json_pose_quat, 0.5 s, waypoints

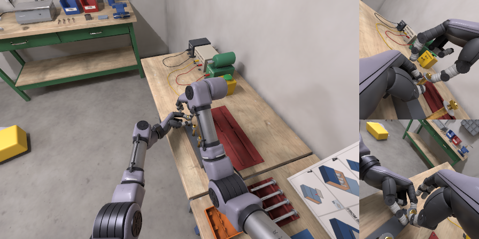R 677 -179 910, -1 -1 -100, 88 47 -1, 44, tips 15 20 124, 23 78 125, 5 81 125, -11 40 66, -27 37 60. L 659 -189 870, -24 -96 -16, -97 25 0, 0, tips 15 -41 123, 21 -54 124, 5 -56 124, -12 -43 56, -28 -40 51. Base. Head -16 52. Camera 233 -22 1457, 60 -17 -78, -27 -96 0
{"right": {"position": [0.677, -0.179, 0.910], "rotation": [0.001, -0.515, -0.857, 0.004], "gripper": 0.044, "thumb": [0.015, 0.020, 0.124], "index": [0.023, 0.078, 0.125], "middle": [0.005, 0.081, 0.125], "ring": [-0.011, 0.040, 0.066], "little": [-0.027, 0.037, 0.060]}, "left": {"position": [0.659, -0.189, 0.870], "rotation": [0.513, 0.466, -0.601, 0.399], "gripper": 0.000, "thumb": [0.015, -0.041, 0.123], "index": [0.021, -0.054, 0.124], "middle": [0.005, -0.056, 0.124], "ring": [-0.012, -0.043, 0.056], "little": [-0.028, -0.040, 0.051]}, "base": [0.000, 0.000, 0.000], "head": [-0.273, 0.902]}

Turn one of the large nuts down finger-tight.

{"right": {"position": [0.677, -0.167, 0.906], "rotation": [-0.001, -0.515, -0.857, -0.002], "gripper": 0.029, "thumb": [0.017, 0.037, 0.121], "index": [0.024, 0.078, 0.125], "middle": [0.005, 0.080, 0.126], "little": [-0.027, 0.037, 0.059]}, "left": {"position": [0.657, -0.190, 0.869], "rotation": [0.514, 0.466, -0.599, 0.399], "thumb": [0.018, -0.067, 0.111], "index": [0.019, -0.038, 0.116], "middle": [0.005, -0.036, 0.112]}}
